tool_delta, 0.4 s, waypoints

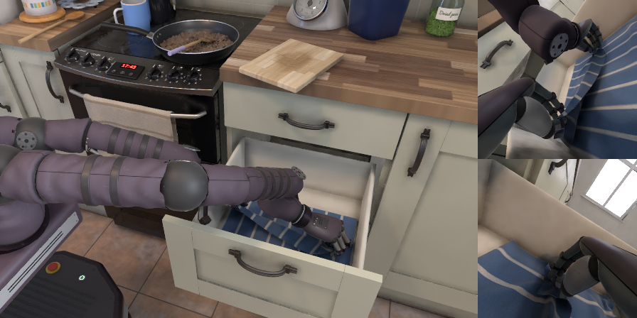R 272 893 692, 36 93 3, 89 -33 -32, 0, tips 13 43 138, 21 44 141, 4 48 141, -13 43 136, -28 45 121. L -2 830 796, 19 90 40, -91 31 -26, 0, tips 16 -37 140, 23 -46 143, 5 -42 140, -13 -43 136, -27 -45 121. Camera 1391, 0 64 77, 100 0 0

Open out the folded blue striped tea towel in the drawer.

R500497497500500500500t502492500i501509499m500507498r500512500l500516501 L497497489501500500501t499502498i499492498m500487500r500491499l499485500
